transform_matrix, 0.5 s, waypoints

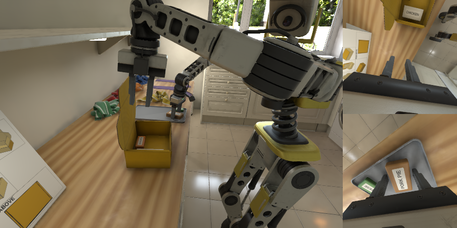R 401 -327 17, 13 -6 -99, 45 89 0, 65. L 519 242 306, 11 0 -99, -99 1 -11, 30. Base. Camera 448 740 487, -2 -92 -40, -100 1 2
right matrix: -0.883 0.453 0.127 0.401 0.448 0.892 -0.065 -0.327 -0.143 0.000 -0.990 0.017; gripper: 0.065
left matrix: -0.014 -0.993 0.114 0.519 -1.000 0.014 -0.003 0.242 0.002 -0.114 -0.993 0.306; gripper: 0.030
base: 0.000 0.000 0.000

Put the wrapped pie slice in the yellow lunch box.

right matrix: -0.882 0.453 0.127 0.401 0.449 0.891 -0.065 -0.327 -0.143 0.000 -0.990 0.018; gripper: 0.052
